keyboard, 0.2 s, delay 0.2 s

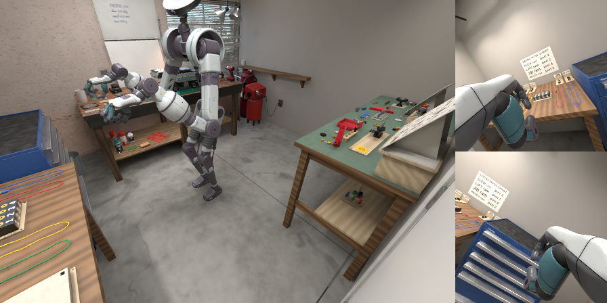R -893 396 1260, -36 89 -29, -68 -46 -56, 6, tips 24 40 133, 26 77 135, 8 54 93. L -551 397 846, -36 89 -30, 42 44 79, 6, tips 24 -39 133, 27 -77 135, 9 -54 93. Base. Camera 1474, 0 55 84, 100 0 0

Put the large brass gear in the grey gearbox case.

B -27 13 4.3
